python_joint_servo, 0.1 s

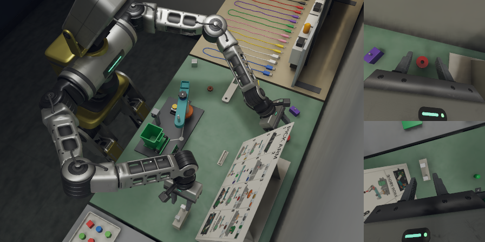R joints 104 39 -116 89 -89 85 -42, 493 -261 133, 0 -26 -97, -100 -1 0, 42. L joints 83 24 -113 59 -128 35 66, 700 192 50, 70 1 -71, 1 -100 0, 59. Torso joints 404. Base. Camera 739 -546 1231, -31 43 -85, 88 48 -7
right.servo_j([1.823, 0.680, -2.018, 1.562, -1.546, 1.483, -0.736])
right.gripper.move(0.042)
left.servo_j([1.452, 0.415, -1.965, 1.034, -2.227, 0.610, 1.160])
left.gripper.move(0.059)
torso.move(0.404)
base.move(0.000, 0.000, 0.000)

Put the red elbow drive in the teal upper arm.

left.servo_j([1.408, 0.396, -1.963, 0.988, -2.255, 0.578, 1.173])
